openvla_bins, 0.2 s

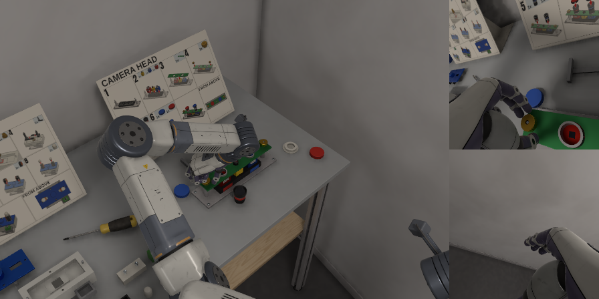R 435 291 868, 0 70 72, 95 -21 21, 96, tips 15 -12 123, 21 106 124, 4 106 125, -13 107 122, -28 104 102. L -53 86 1336, 0 69 72, 99 11 -11, 30, tips 15 -24 125, 24 -69 125, 7 -69 125, -10 -40 66, -22 -39 60. Base. Camera 1097, 0 -70 -72

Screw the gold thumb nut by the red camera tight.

128 128 128 128 128 128 255 128 128 128 128 128 128 128 128 128 128 128 128 128 128 128 128 129 128 128 72 71 79 128 128 128 128 128 128 128 128 128 128 128 128 128 128 128 128 128 128
